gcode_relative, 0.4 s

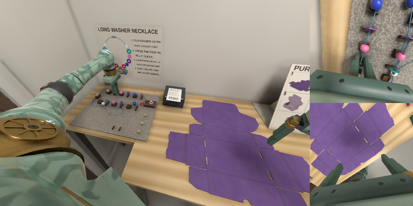R 468 -162 175, 0 0 -100, 0 -100 0, 110. L 457 611 27, 1 -2 -100, -91 -42 0, 13. Base. Head 38 42. Camera 147 52 453, 58 46 -67, 62 -79 0

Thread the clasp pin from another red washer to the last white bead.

T2 G91 G1 X5.3 Y-10.8 Z-0.8 A-6.0 B-3.0 C0.2 S13.4
